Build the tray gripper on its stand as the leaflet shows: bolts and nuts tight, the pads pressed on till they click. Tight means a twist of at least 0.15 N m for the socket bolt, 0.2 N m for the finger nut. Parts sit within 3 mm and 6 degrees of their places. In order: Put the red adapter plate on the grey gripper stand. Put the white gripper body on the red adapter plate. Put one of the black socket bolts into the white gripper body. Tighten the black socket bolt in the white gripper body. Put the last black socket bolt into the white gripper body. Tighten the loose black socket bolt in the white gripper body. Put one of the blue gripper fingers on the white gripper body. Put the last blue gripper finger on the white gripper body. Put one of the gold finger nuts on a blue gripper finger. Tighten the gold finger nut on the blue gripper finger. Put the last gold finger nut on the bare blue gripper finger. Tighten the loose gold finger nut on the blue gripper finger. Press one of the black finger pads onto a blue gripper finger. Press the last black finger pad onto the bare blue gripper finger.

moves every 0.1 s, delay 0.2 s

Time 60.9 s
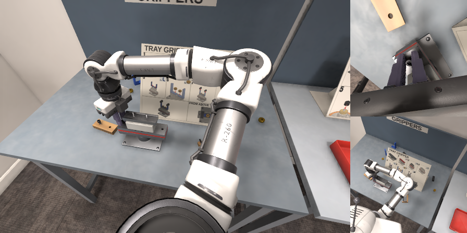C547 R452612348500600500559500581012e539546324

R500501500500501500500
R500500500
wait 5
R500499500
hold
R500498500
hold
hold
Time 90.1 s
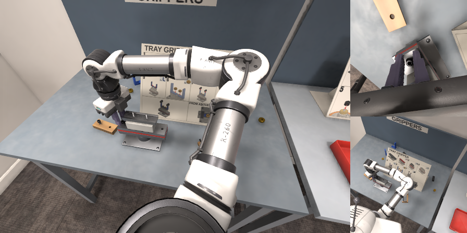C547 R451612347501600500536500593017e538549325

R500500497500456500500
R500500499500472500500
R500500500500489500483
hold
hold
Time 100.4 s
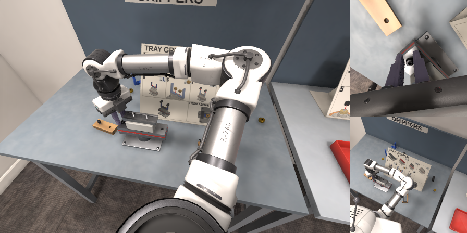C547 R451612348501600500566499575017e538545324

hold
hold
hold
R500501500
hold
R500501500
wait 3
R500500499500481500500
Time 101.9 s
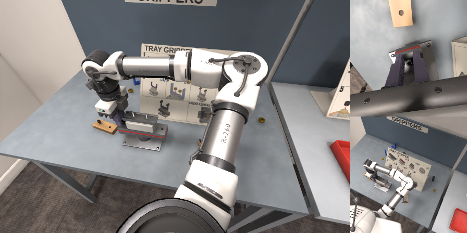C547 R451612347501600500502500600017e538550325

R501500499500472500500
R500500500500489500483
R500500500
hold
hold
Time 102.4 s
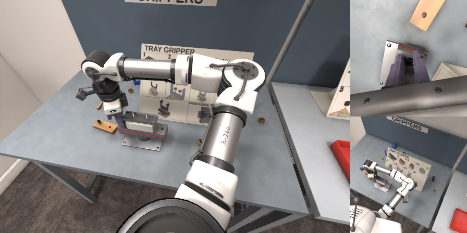C547 R451612346501600500468500595012e539553326

hold
hold
R500500502500515500500
R499500503500530500500e501496499
R500500503500536500500
R500500503500536500500
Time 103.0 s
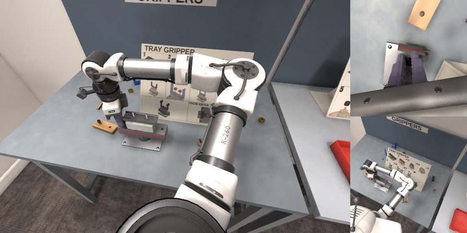C547 R451612347501600500495500600012e539553326

R500500503501536500500
R501500503501536500500
R501500502501536500500
R501500502500533500500
R500500502500521500500
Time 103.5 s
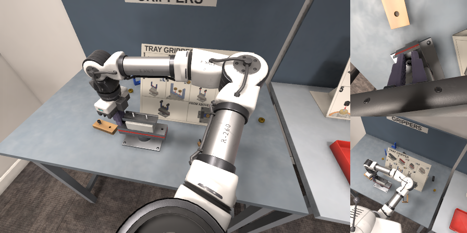C547 R451612348500600500557500582012e538548324

R500500501
hold
hold
R500500501500500500515
R500500501500500500505
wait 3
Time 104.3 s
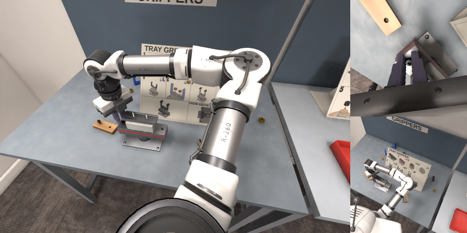C547 R452612348500600499567500575012e538546324

hold
hold
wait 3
R499500499500481500500
R499500498500461500500
R499500497500453500500
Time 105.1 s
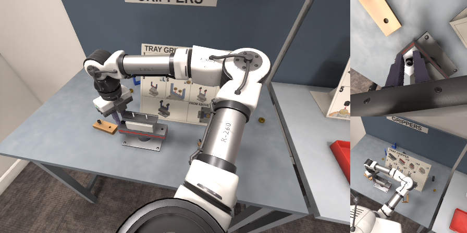C547 R451612348500600500558500581017e538547324

R499500497500453500500
R499500497500453500500
R500500498500456500500
R501499499500472500500
R500500499500489500483
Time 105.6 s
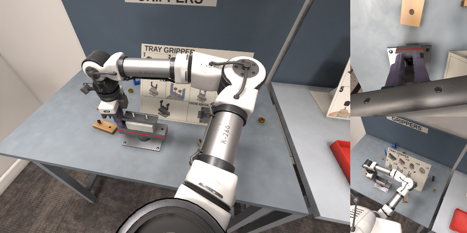C547 R451612346501600500477500597017e539553326

hold
R500500500
hold
hold
hold
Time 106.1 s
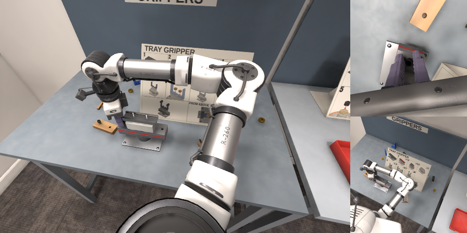C547 R451612346501600500468500595012e539554326

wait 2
R500500502500515500500
R500500503500530500500
R500500503500536500500
R500500502501536500500
R500500502501536500500
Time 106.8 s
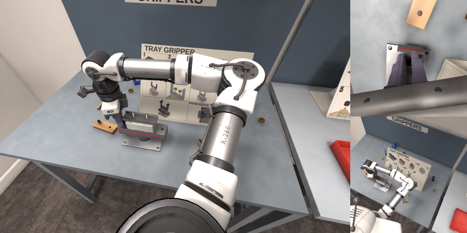C547 R451612347500600500495500600012e539552326

R500500502500535500500
R501500502500535500500
R501500502500533500500
R501500501500521500500
R500500500500508500500
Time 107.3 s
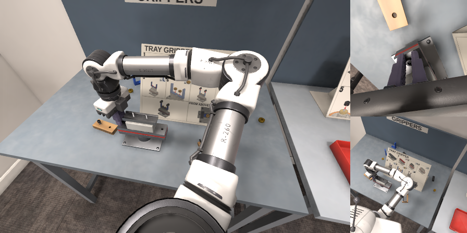C547 R451612348500600500561500579012e538546324

hold
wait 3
R500500500500500500514
R500500500500500500505
hold
hold
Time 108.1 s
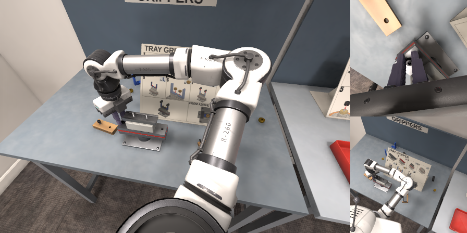C547 R451612348500600500567500575021e538546324

hold
hold
hold
hold
R499500499500480500500
R499500498500461500500
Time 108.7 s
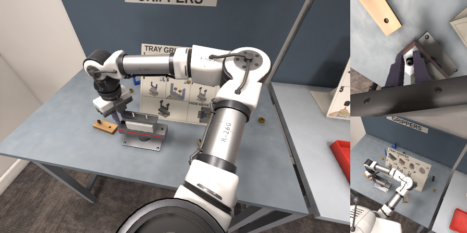C547 R451612348500600500567500575017e538546324

R499500497500453500500
R499500498500453500500
R500500498500453500500
R500501498500456500500
R501500499500472500500
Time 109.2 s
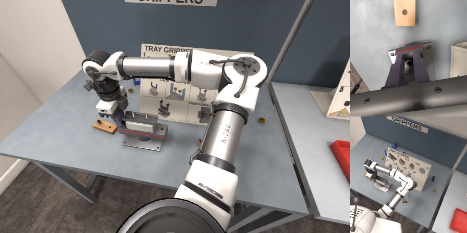C547 R451612347500600500493500600017e539552326

R500500499500490500483
hold
R500500500500500500500
hold
hold
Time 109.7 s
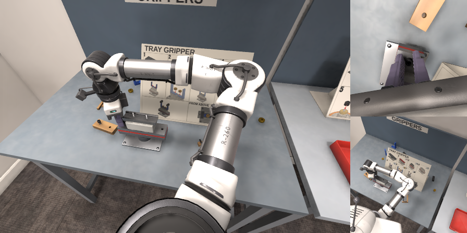C547 R451612346500600500468500595017e539554326

hold
hold
hold
R499500502500515500500
R499501503500529500500e498497500
R500501503500535500500
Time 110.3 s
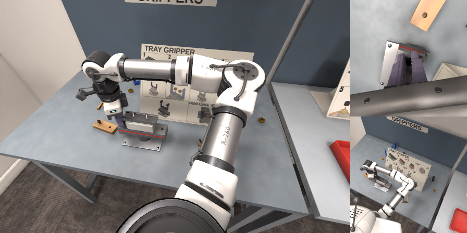C547 R451612346500600500476500597012e539553326

R500501503501536500500
R500501503501536500500
R500500503500536500500
R501500503500536500500
R501500502501533500500
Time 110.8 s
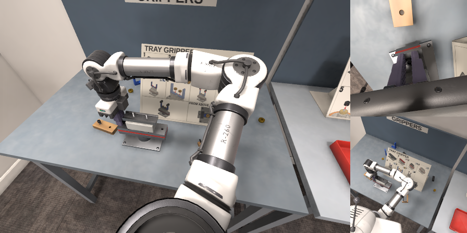C547 R451612347500600500540500592012e538549325

R501500502501521500500
R500500501
hold
hold
R500500501500500500514
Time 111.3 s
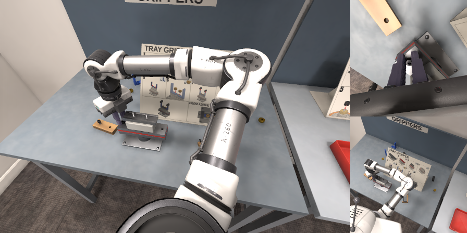C547 R451612348500600500567500575012e538547324

R500500501500500500505
hold
hold
hold
hold
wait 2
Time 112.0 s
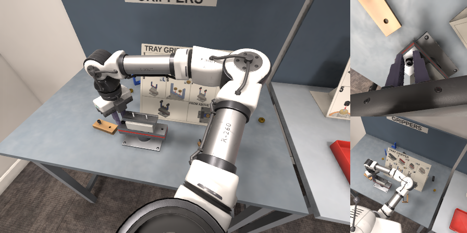C547 R452612348500600500567500575017e538547324

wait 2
R499500499500481500500
R498500498500461500500
R498500497500453500500
R499500498500453500500
R500500497500453500500
R500500497500456500500
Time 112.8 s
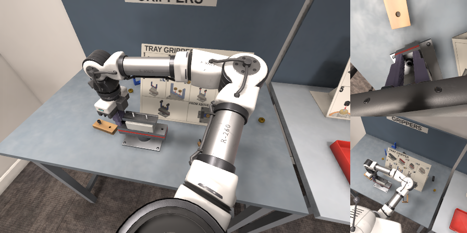C547 R451612347500600500519500598017e539551326

R500500498500472500500
R500501500500489500483
hold
hold
hold
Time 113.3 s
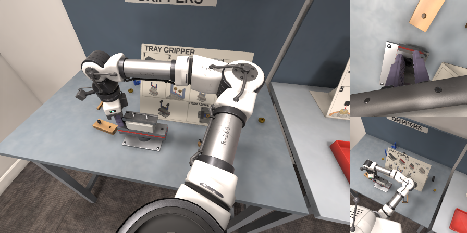C547 R451612346500600500468500595013e539554326

hold
hold
R500500502500515500500
R500500503500530500500
R500500503500536500500
R500500503500536500500
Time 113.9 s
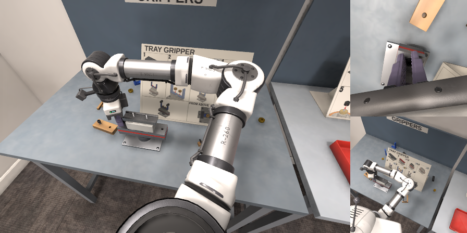C547 R451612346500600500481500598012e539553326

R500500503501536500500
R500500503501536499500
R501500503500536499500
R501500502500533500500
R501500502500521500500
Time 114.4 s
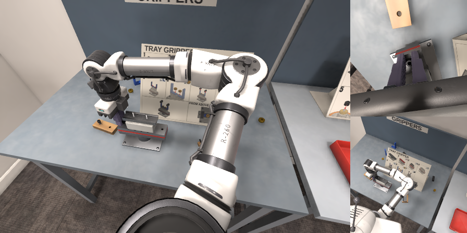C547 R451612348501600500551500586012e538548325

R500500501
hold
hold
R500500500500500500514
R500500500501500500505
hold
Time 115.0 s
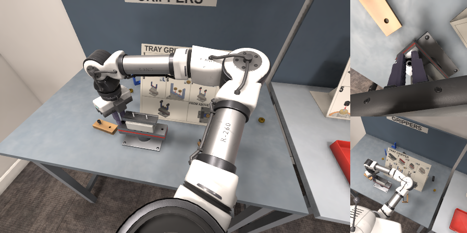C547 R451612348500600500566500575012e538546324

R500500500500500500500
hold
hold
hold
hold
